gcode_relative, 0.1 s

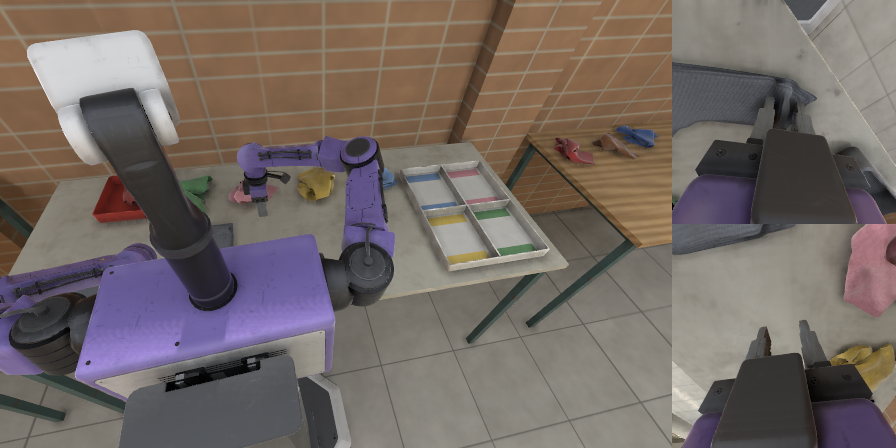R 542 -63 905, 1 1 -100, 100 -3 1, 43. L 293 233 816, -5 -4 -100, -56 83 -1, 28. Base. Camera -209 -112 1667, 63 -18 -76, -23 -97 3

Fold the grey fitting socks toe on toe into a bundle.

T1 G91 G1 X0.5 Y-6.4 Z1.6
T2 G91 G1 X0.8 Y-0.6 Z0.1 A0.0 B0.0 C0.0 S18.3
